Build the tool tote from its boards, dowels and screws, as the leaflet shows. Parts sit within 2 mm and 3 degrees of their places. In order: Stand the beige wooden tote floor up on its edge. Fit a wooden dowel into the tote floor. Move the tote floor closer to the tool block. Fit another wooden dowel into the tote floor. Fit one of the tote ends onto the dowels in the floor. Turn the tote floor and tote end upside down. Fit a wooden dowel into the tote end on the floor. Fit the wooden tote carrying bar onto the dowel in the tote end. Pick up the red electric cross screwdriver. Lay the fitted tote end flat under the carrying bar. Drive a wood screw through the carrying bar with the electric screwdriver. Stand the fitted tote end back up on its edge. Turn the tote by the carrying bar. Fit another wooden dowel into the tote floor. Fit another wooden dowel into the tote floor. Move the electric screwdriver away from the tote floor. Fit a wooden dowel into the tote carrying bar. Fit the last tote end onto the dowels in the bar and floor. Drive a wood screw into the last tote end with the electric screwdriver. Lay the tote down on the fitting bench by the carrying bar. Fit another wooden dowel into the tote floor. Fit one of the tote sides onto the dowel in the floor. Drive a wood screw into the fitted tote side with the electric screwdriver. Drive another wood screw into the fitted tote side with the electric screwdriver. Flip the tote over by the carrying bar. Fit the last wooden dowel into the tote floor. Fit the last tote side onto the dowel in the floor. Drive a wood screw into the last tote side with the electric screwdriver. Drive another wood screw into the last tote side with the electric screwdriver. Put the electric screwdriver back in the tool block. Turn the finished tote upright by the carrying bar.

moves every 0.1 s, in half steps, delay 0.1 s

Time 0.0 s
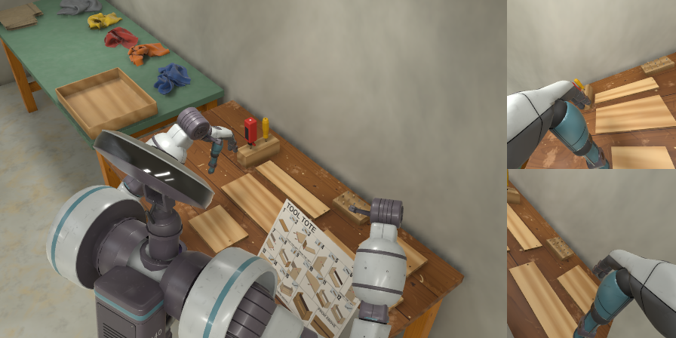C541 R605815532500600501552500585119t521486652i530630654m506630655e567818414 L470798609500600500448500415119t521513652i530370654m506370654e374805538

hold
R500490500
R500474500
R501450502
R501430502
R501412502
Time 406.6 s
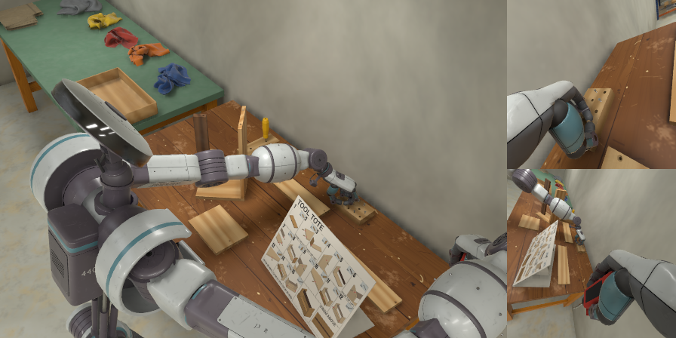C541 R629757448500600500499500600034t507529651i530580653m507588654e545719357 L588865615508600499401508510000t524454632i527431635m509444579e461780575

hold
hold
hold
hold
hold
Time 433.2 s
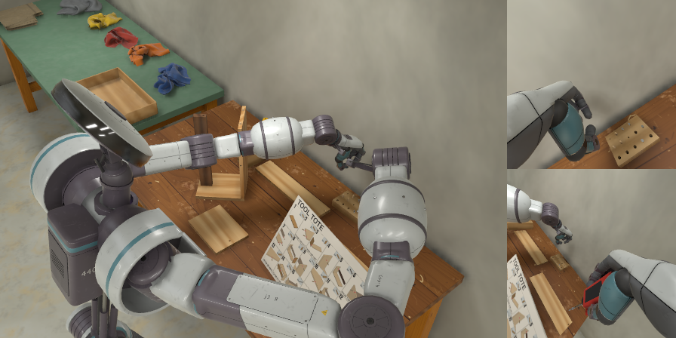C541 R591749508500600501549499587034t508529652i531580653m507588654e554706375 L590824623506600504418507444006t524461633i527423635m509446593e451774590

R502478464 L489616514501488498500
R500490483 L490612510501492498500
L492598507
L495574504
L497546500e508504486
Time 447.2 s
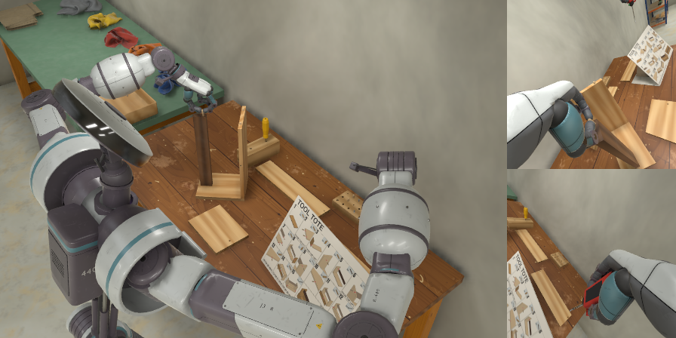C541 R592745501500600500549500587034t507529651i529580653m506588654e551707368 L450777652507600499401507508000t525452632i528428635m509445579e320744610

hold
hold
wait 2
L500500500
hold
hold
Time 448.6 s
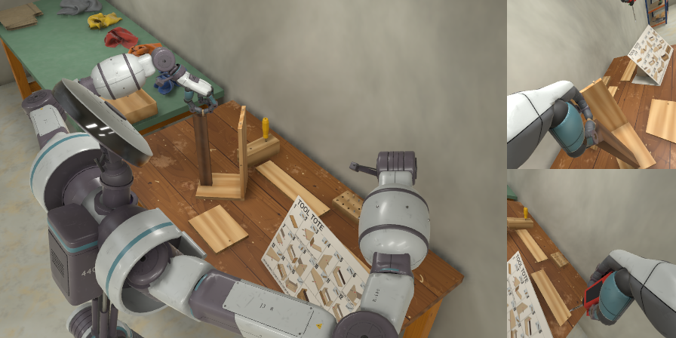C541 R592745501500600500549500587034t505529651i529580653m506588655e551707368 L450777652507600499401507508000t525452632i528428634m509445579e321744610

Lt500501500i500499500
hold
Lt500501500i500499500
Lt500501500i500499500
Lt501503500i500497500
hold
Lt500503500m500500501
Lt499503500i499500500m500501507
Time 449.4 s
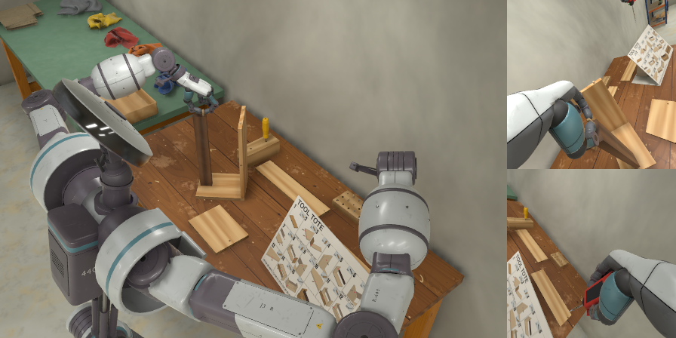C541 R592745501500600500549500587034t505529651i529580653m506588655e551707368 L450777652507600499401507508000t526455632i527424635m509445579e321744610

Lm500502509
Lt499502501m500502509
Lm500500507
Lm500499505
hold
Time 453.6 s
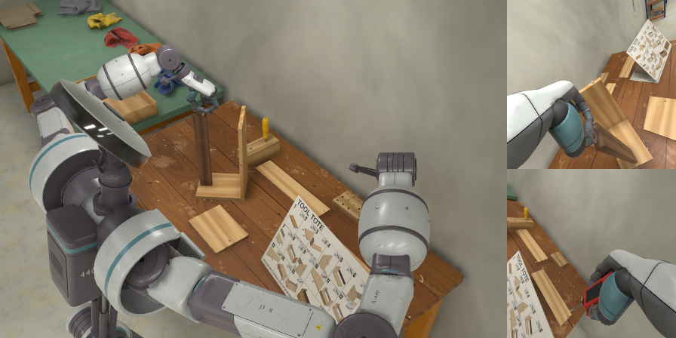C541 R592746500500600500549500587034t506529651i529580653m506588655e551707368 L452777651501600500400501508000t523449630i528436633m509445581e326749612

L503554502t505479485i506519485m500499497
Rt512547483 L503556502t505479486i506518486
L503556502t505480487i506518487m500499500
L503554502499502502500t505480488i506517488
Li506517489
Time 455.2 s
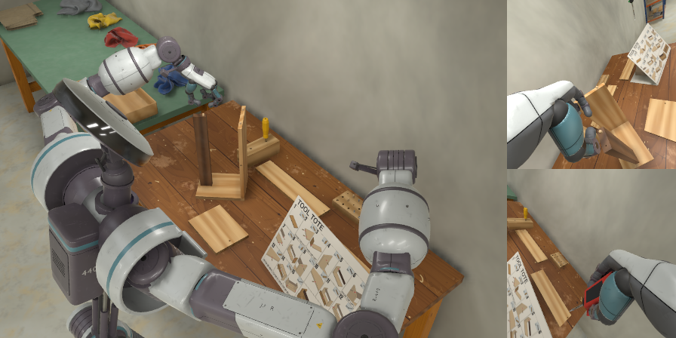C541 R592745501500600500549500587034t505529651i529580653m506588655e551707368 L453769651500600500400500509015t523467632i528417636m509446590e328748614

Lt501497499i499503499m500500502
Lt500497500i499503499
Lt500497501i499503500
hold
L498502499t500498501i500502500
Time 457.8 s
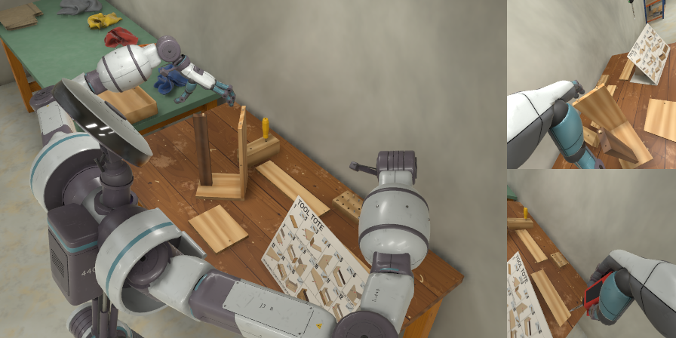C541 R592745501500600500549500587034t505529651i529580653m506588655e551707368 L453769651500600500400500509119t522545630i529340631m506340631e327742614

Le493472500
Le491474498
L499500502
Le491478498
hold
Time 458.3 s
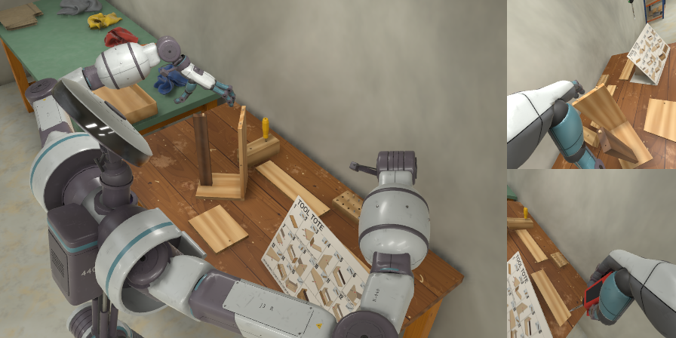C541 R592745501500600500549500587034t505529651i529580653m506588655e551707368 L453769651500600501400500509119t522545630i529340631m506340631e325735614

Le491474498
hold
L497498500e494480498
Le498484499
L499500502498498499500
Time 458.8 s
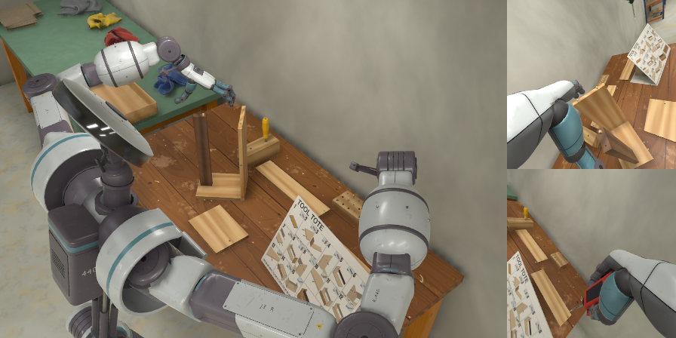C541 R592745501500600500549500587034t505529651i529580653m506588655e551708368 L453769651500600500400500509119t522545630i529340631m506340631e324730614

Le494484498
hold
L500498500e494482498
Le498482499
hold
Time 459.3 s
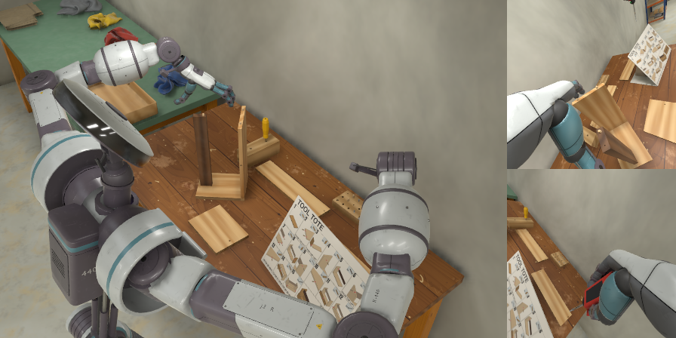C541 R592745501500600500549500587034t505529651i529580653m506588655e551708368 L453769651500600500400500508119t522545630i529340631m506340631e323727614

Le500488500
hold
Le498484499
hold
L500500500e500486500
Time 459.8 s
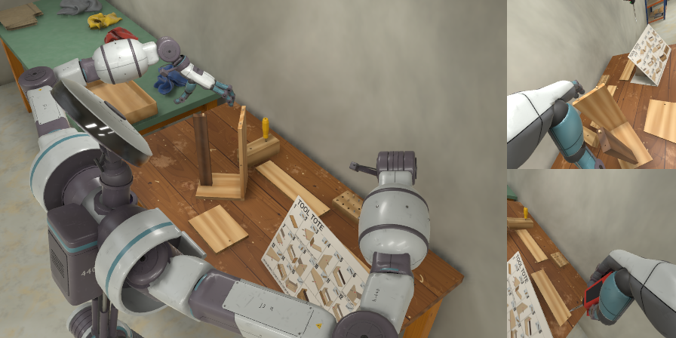C541 R592745501500600500549500587034t505529651i529580653m506588655e551707368 L453769651500600500400500508119t522545630i529340631m506340631e323723614

Le500486500
hold
Le500486500
hold
Le500486500
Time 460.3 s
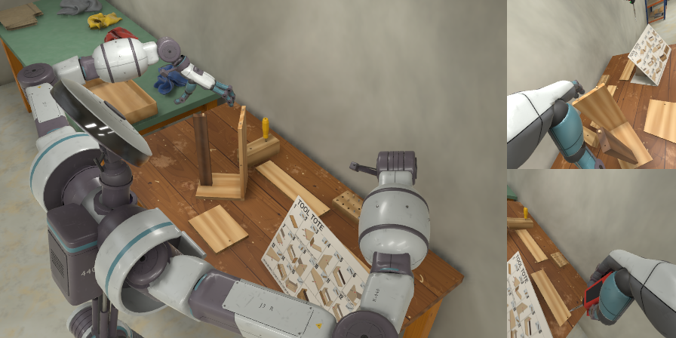C541 R592745501500600500549500587034t505529651i529580653m506588655e551707368 L453769651500600500400500508119t522545630i529340631m506340631e323720613

hold
hold
hold
L501488486500506500500t500498501i500503502m500502502
L503472470501514498500t500494504i500506505m500505505
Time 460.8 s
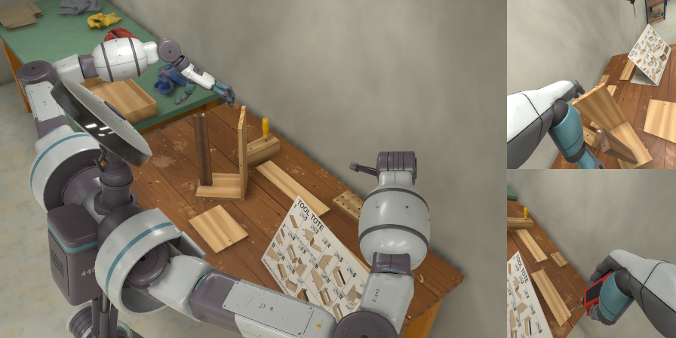C541 R592745501500600500549500587034t505529651i529580653m506588655e551707368 L453769651500600500400500508119t522545630i529340631m506340631e323719613

Rt512546484i501474490m500480492 L506450452501524498500
L506436438501532498500t500497503i500502502m500502502
L508426426500536500500t500493505i500504502m500503501e509478504
Ri498476491 L508422422498538499500t500500501i501500500m500501501
L508418422498540499500t500498501i500501501m500501501
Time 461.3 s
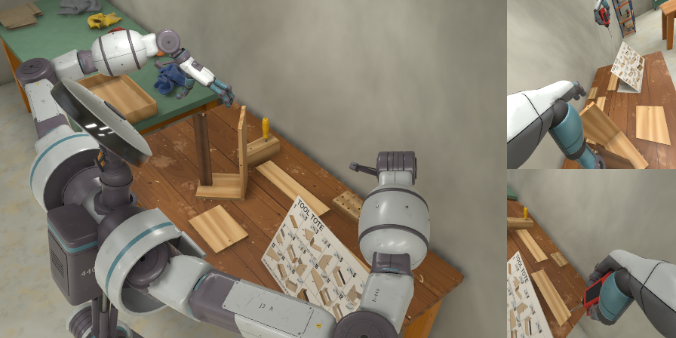C541 R592745501500600500549500587034t506529651i532579653m506588654e551707368 L454755637502600501405501532119t521537636i529347636m506345636e323716613

L508420422498540499500t500490506i500507504m500504502
L510420420499540502500t500501500i500500501m500501501
Ri500475490 L510422420499540502500t500495504i500502501m500502501
L512432414498540499500t500506496i500496498m500498500e536464512
L512446410498540499500i500498499e534468511
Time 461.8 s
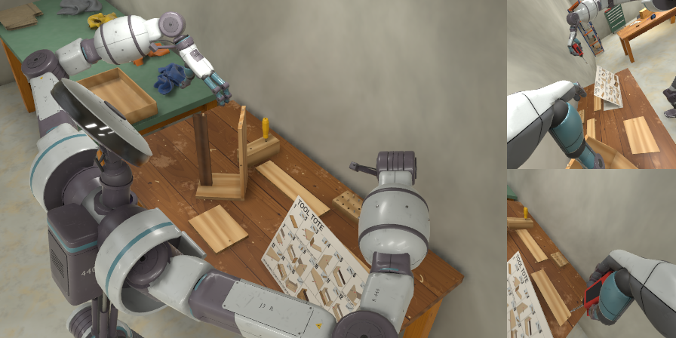C541 R592745501500600500549500587034t506529651i531580654m506588654e551707368 L456735617503600501422502563119t521534639i530349638m506347638e329710616

L511462404499540502500t500504497e540472513
L514478401499540502500t500502499e542478514
L515498399498540499500e540484513
L517514400498540499500e540486513
L513530415498540499500
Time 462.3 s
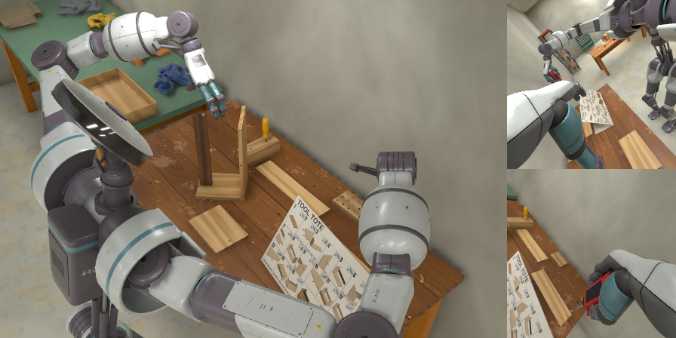C541 R592746501500600500549500587034t506529651i532579653m506588654e551708368 L459729592504600500449502586119t521538636i530347637m506346638e339704619

L510548433498540499500
L507570458498540499500
L505586479500540500500
L502600497500540500500e535524513
Rt513546484i498476490m501479492 L501608508500540500500e533524512
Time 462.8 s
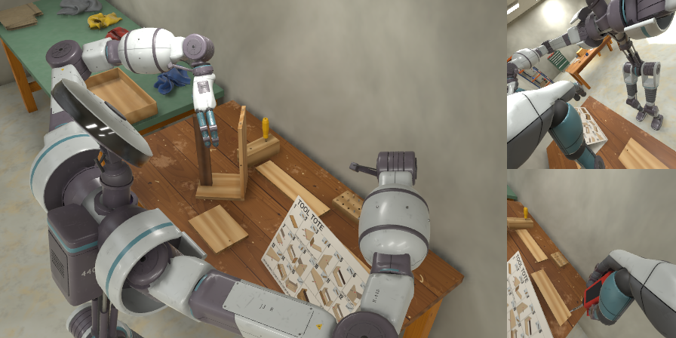C541 R592745501500600500549500587034t506529651i532579653m506588654e551707368 L462745579505600499483502598119t521538636i530347637m506346638e349705622

L500610513500538500500e532526511
L500610513501538498500e534526511
L499612512501538498500
L499614512501540498500
L500610513501540498500e544532511
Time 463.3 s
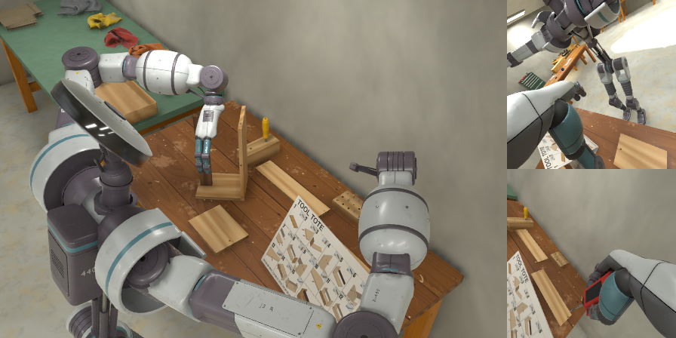C541 R592746501500600500549500587034t506529651i532579653m507588654e551707368 L462773582505600497517503598119t521538636i530347637m506346638e357713625

L499610514503538500500e548528509
L500610513503538500500e550532507
L500610513503540500500e550536507
L499610512503540500500e549536504
L499614512503538500500e550538503
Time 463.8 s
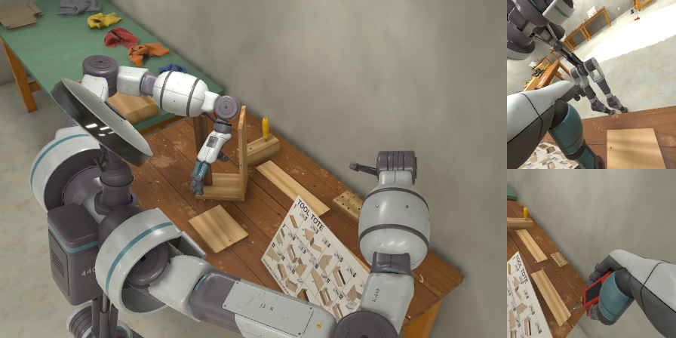C541 R592745501500600500549500587034t506529651i532579653m507588654e551707368 L462802586505600495551502586119t521538636i530347637m506346638e369721627

L502608514502538497500e549536501
L499610512501538498500e550540500
L497598510503532500500e543538499
L500582510504526498500e537530497
Rt514546483 L500576507503518500500e530530497
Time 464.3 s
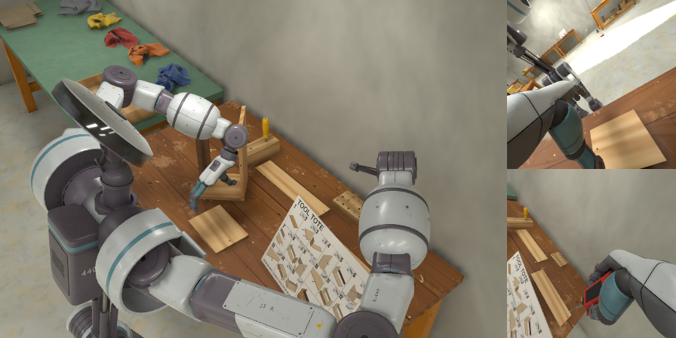C541 R592745501500600500549500587034t506529651i532579653m507588654e551707368 L462829589504600494575501566119t521538636i530347637m506346638e382732628

L499572504501514498500e526532495
L500570503501510498500e522530494
L499570502e521530495
L498572499e519534494
L500568500e516532495
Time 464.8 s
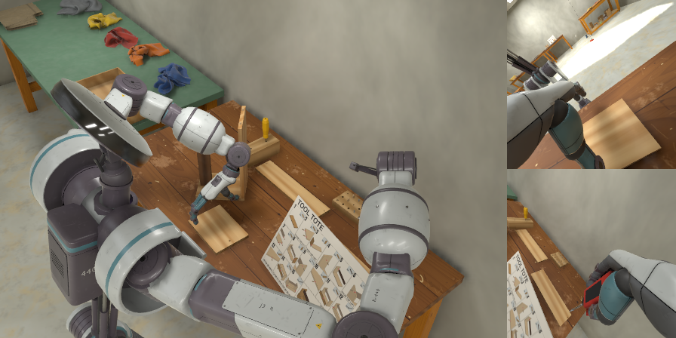C541 R592746501500600500549500587034t507529651i532579653m507588654e551707368 L462848589504600494581500559119t521538636i530347637m506346638e389740626

L500554500
L497542500
L499522502
L502506501
hold
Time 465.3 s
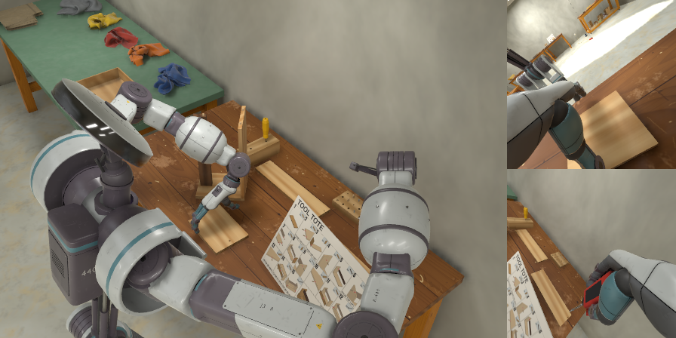C541 R592745501500600500549500587034t507529651i532579653m507588654e551707368 L462859590504600494581500559119t521538636i530347637m506346638e392746625

hold
hold
hold
L500498500
L500496500
hold
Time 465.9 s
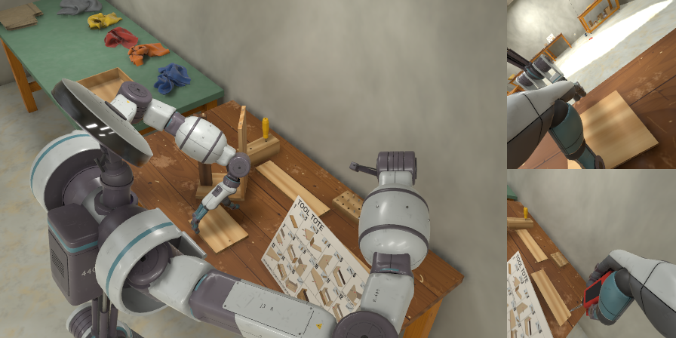C541 R592745501500600500549500587034t507529651i532579653m507588654e551707368 L462858589505600494581500559119t521538636i530347637m506346638e392746625

hold
hold
L502514501500502500500
L506526502
L506536502
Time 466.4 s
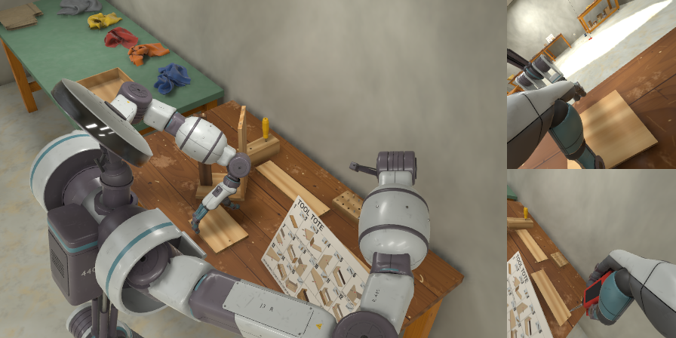C541 R592745501500600500549500587034t507529651i532579653m507588654e551707368 L462860589505600494581500558119t521538636i530347637m506346638e392746625

L506536505
L503534502e516512495
L500532500
L500526500
L497524500502500501500
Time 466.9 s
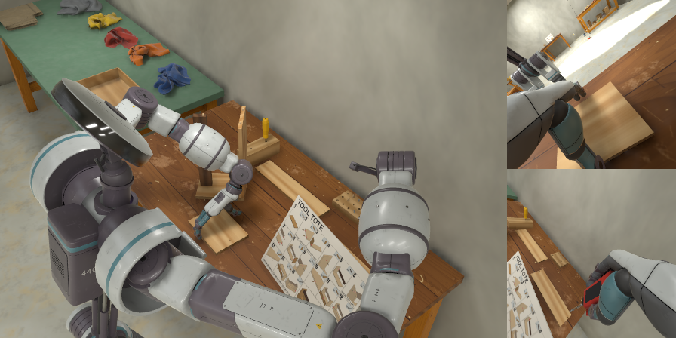C541 R592745501500600500549500587034t507529651i532579653m507588654e551707368 L463869590504600494581500558119t521538636i530347637m506346638e396752623

L499514502
hold
hold
hold
L500504500
L500506500
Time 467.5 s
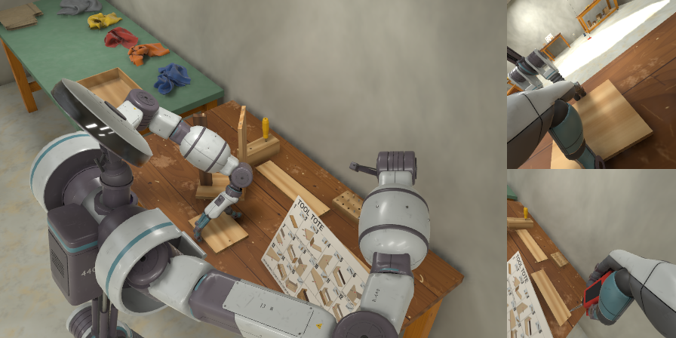C541 R592745501500600500549500587034t507529651i532579653m507588654e551707368 L463871590504600495581500558119t521538636i530347637m506346638e397753623

L500506500
Rt514547483
hold
hold
L498504499
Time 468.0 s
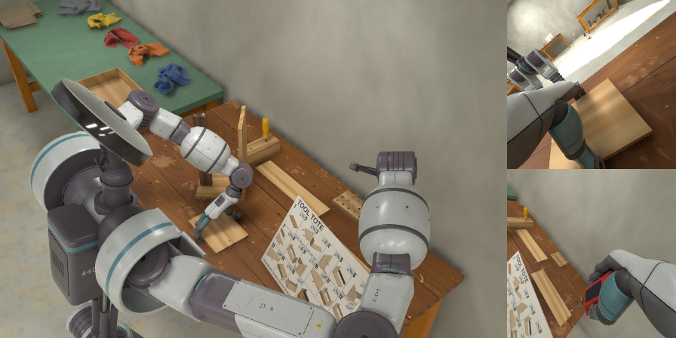C541 R592745501500600500549500587034t507529651i532579653m507588654e551707368 L463872590504600495581500558119t521538636i530347637m506346637e397753623

L498508499
hold
hold
hold
hold
L500498500t500497504i500503503m500503503
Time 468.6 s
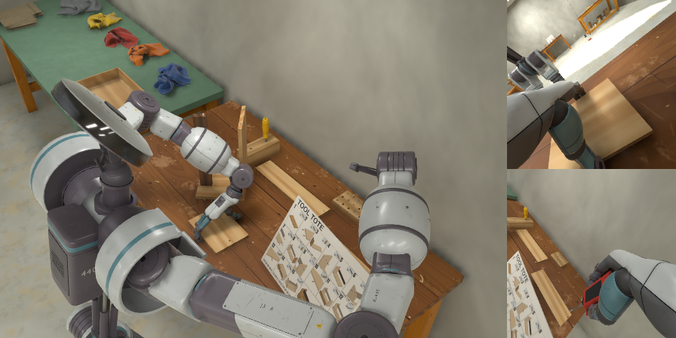C541 R592746501500600500549500587034t507529651i532579653m507588654e551707368 L463873590503600494581501558119t521538635i530347637m506346637e398754623

L500494500t500493506i500506506m500506506
L500490500t500489508i500507506m500510508
L500488500t500496503i500506505m500506505
Li500502500m500507504
Lm500504503
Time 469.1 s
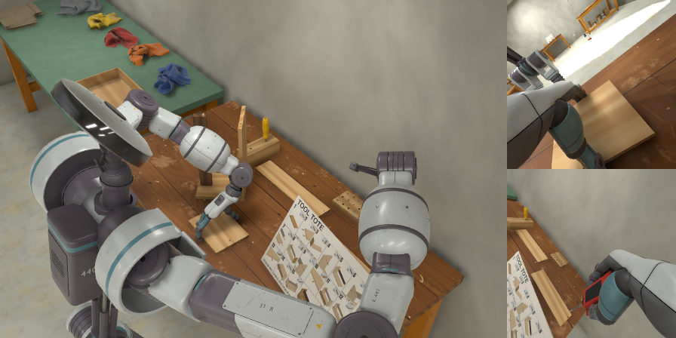C541 R592745501500600500549500587034t507529651i532579653m507588654e551707368 L463870590504600494582500558119t521530642i530353643m506353644e397753623

Lt500501499i500499499
Lt500498501m500504503
Lt500494503i500498499m500508504
Lt500491505m500502500
Lt500489507
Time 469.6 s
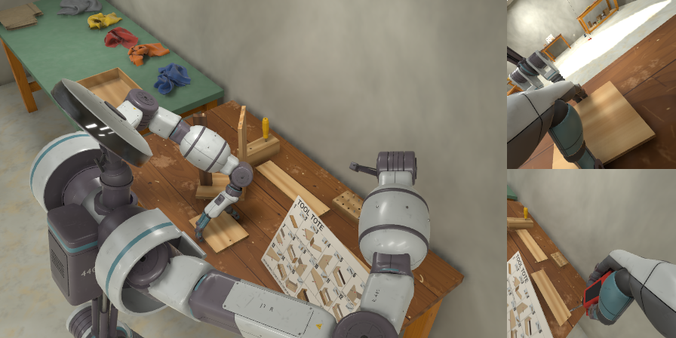C541 R592745501500600500549500587034t507529651i532579653m507588654e551707368 L463870590503600494582501558119t521528643i530352641m506354646e397753623

L500502503t500492505
Lt500498502i500502501m500504501
Lt500499498i500506502m500507502
Lt500493500i500509504m500510503
Lt500490502i500509504m500510503
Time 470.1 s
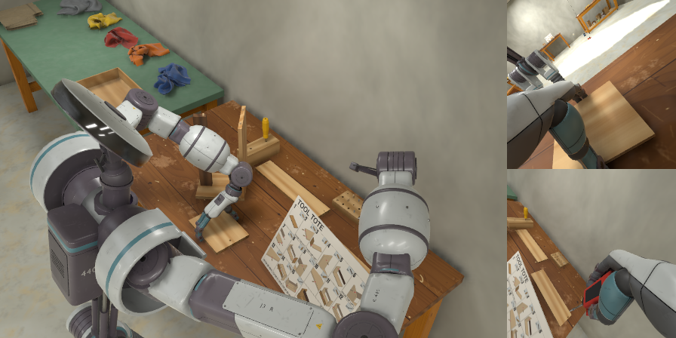C541 R592745501500600500549500587034t507529651i532579653m507588654e551707368 L463870590504600495582500558119t521524646i530354642m506355645e396752623

L502502501t500489503m500510503
hold
Lt500489503m500509503
Rt514547483i498475489 Li500507503m500510503
hold
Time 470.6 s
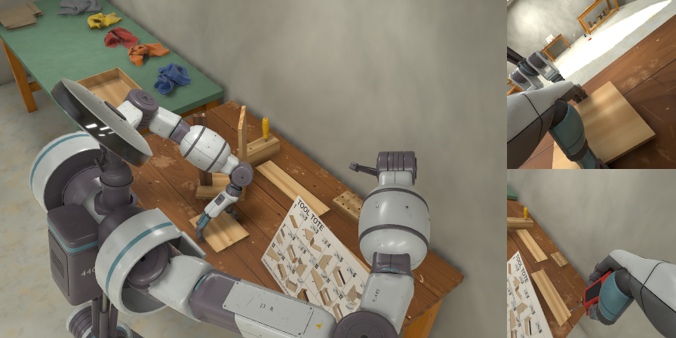C541 R592745501500600500549500587034t507529651i532579653m507588654e551707368 L463870590503600494581501558119t522522645i530356643m506356646e397753623

L500496500
L500490500t500488504m500510503
L500484500
L500476500
L500460500e492474507
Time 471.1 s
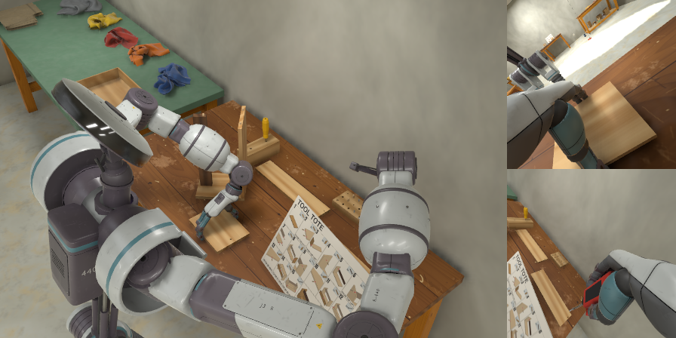C541 R592745501500600500549500587034t508529651i532580653m507588654e551707368 L463868590504600495581500558119t522523645i530357644m506358647e396752623

L501444498e488466509
L505432496500494500500e483466510
L508432493500488500500e481470509
L513438490498480499500t499486504i499505502e481474506
L518442486498474499500e484478505
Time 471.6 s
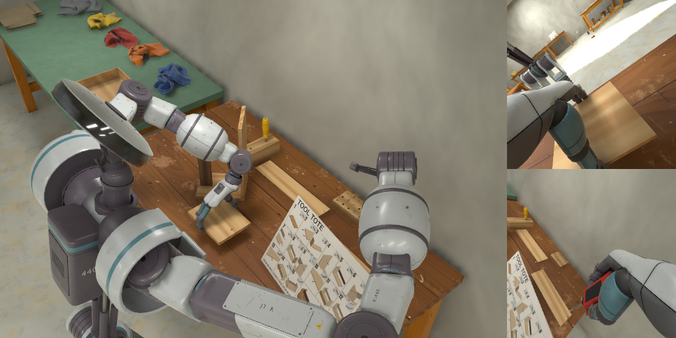C541 R592746501500600500549500587034t508529651i532580653m507588654e551707368 L464853589505600496578499562119t522523645i530357644m506358647e392745625

L521442481497466500500e482480504
L524440481499462502500e481482506
L527434480500460500500e478478503
L527436477498462499500e478478503
L527434480498462499500e475476504
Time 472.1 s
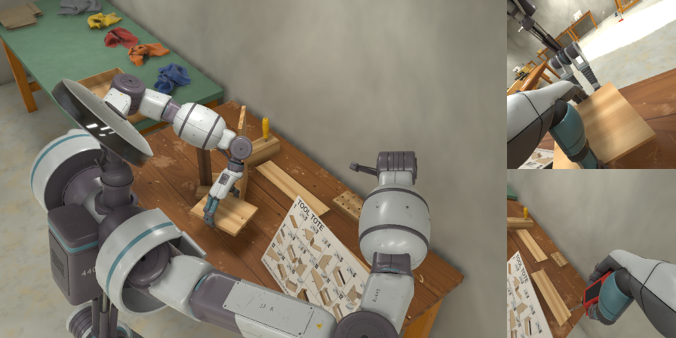C541 R592746501500600500549500587034t508529651i532580653m507588654e551707368 L470838584505600497555499584119t522523645i529357644m506358647e388739627

L525436479498460499500e475478504
L525438479498460499500t498486504i501505502m501508502e475478504
L527434480498460499500e475476504
L525434479498462499500e476476502
L525434479498462499500e477476501
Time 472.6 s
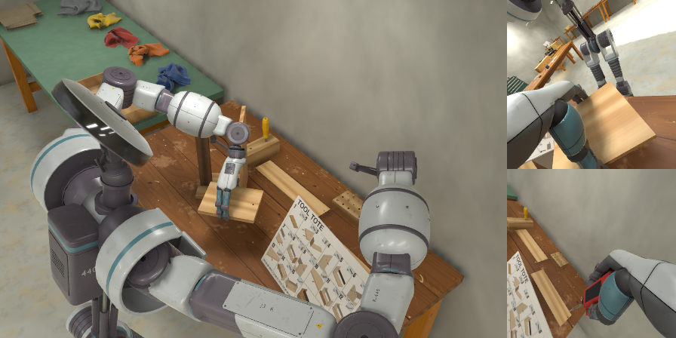C541 R592745501500600500549500587034t508529651i532580653m507588654e551707368 L477822579506600499523499597119t521523645i530357644m506357647e382733628

L527432480498460499500e477474501
L525436479498460499500e477474501
L525438479498462499500e479474502
L527434480498462499500e480472500
L525434479498462499500t500486505i499504502m500509502e483472500
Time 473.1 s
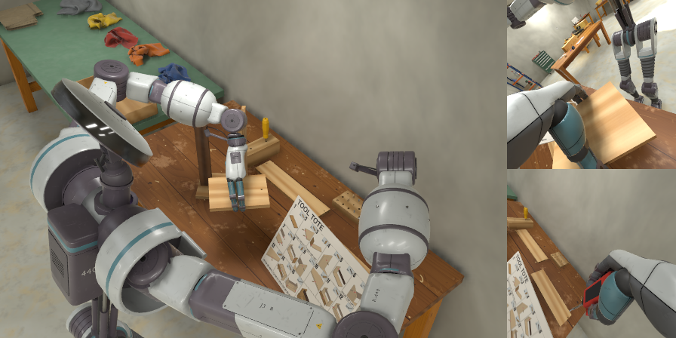C541 R592745501500600500549500587034t508529651i532580653m507588654e551707368 L485804573505600502485499599119t521522645i530357644m506357647e376725628

L525434479500462497500e484468498
L525436479500462497500e488466499
L525434479498460499500e491464498
L525436479498460499500e494464498
L527434477500462497500e495460496
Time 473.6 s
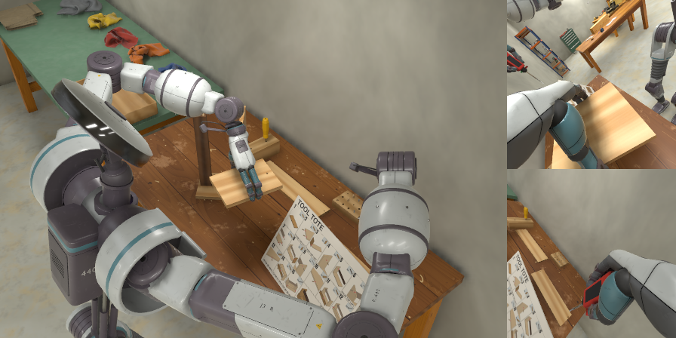C541 R592746501500600500549500587034t508529651i532580653m507588654e551707368 L491790569505600503454499589119t521522646i530356644m506357647e374717628

L527434477500462497500e502456494
L525436479498462499500
L525436479498462499500
L527434480498462499500
L527434480500460500500e510446493
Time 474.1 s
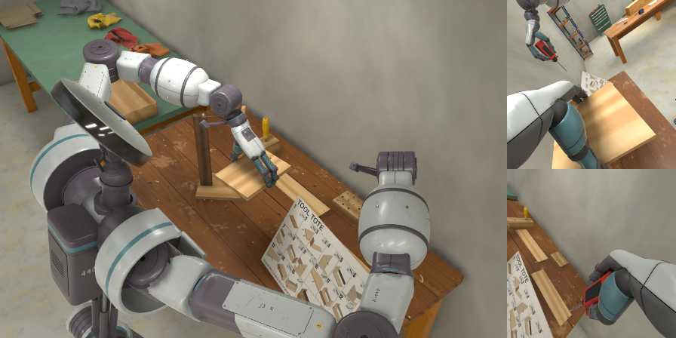C541 R592746501500600500549500587034t508529651i532580653m507588654e551707368 L498773564504600505427499568119t521522646i530356644m506357647e375707626

L523440482501462498500e513446490
L514462488501476498500e508464493
L504484495e502486497
hold
hold
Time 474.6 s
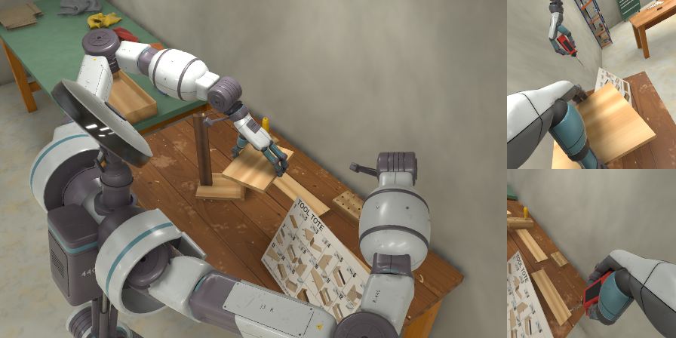C541 R592746501500600500549500587034t508529651i532580653m507588654e551707368 L502764561502600506414499551119t521522646i530356644m506357647e378697625

Rt512547483m500480493
hold
L504488501500492500500t500485504i500503501
L511472506500478500500
L515462516500466500500
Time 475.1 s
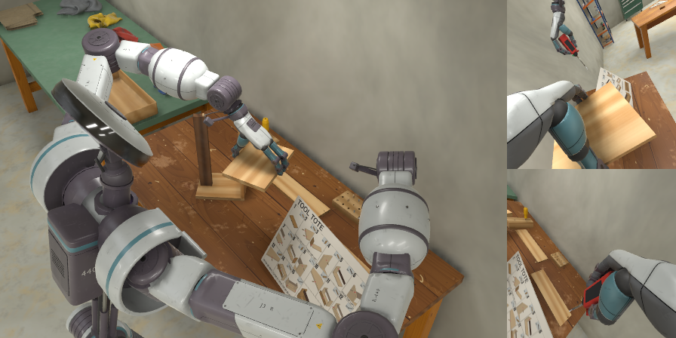C541 R592745501500600500549500587034t507529651i532579653m508588654e551707368 L503762562502600506411499545119t522522646i530356643m506357647e378695624

L513466530500460500500
L508476546500460500500e488476493
L506484559501462498500e482482494
L504492572501462498500t498486505m500510503e478490496
L502496578500460500500
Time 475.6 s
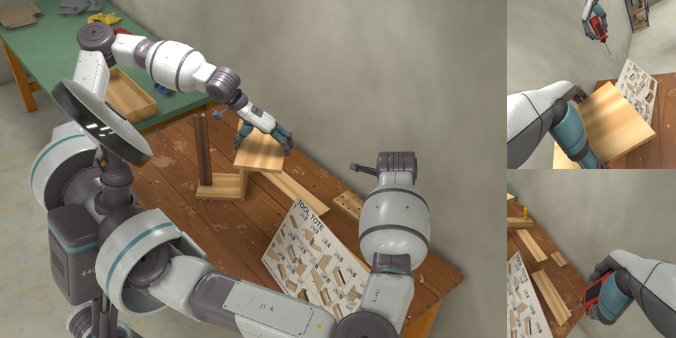C541 R592745501500600500549500587034t507529651i532579653m508588654e551707368 L505756572500600506401499516119t522522646i530356643m506357647e376691623

L499500582500460500500
L498498580503462500500
L490498577503462500500
L484496572503460500500e480498497
L476498569502460501500e477498498
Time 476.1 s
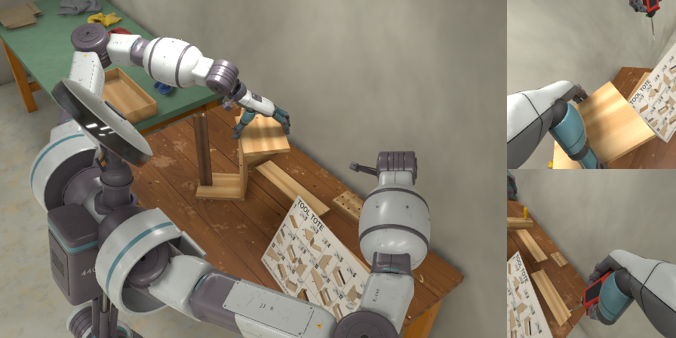C541 R592745501500600500549500587034t507529651i532579653m508588654e551707368 L504756592498600505402499481119t521521647i530355643m506356647e371692623

L471498566502462501500e475496497
L464500563502462501500
L458496561503460500500
L454498558502460501500
Rt514547483 L453500557502462501500e471502496
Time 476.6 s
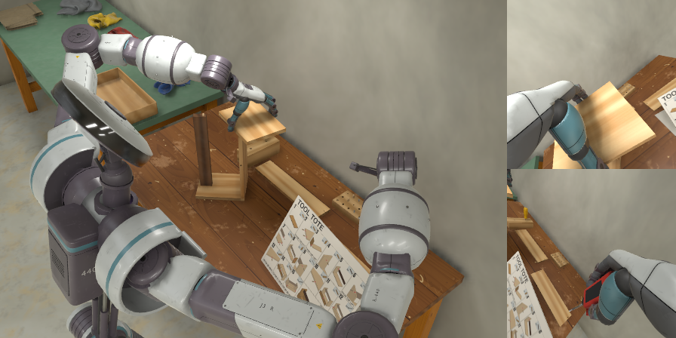C541 R592745501500600500549500587034t507529651i532579653m508588654e551707368 L496756609496600505415499448119t521521647i530355643m506356647e363692622

L453498557502462501500
L451498556502460501500
L451498556502460501500
L451498556502462501500e476500495
L451500556500462503500
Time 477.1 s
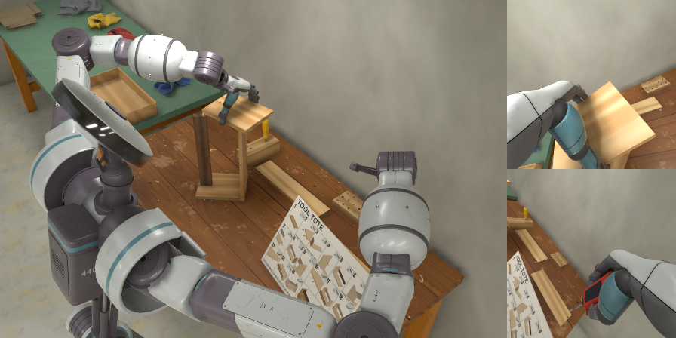C541 R592745501500600500549500587034t507529651i532579653m508588654e551707368 L484756624495600503438499422119t521521647i530355643m506356647e355694622

L453498557500462503500
L453500557500460503500
L453500557502460501500
L455498554502462501500e491504498
L459500549500468503500e494500498
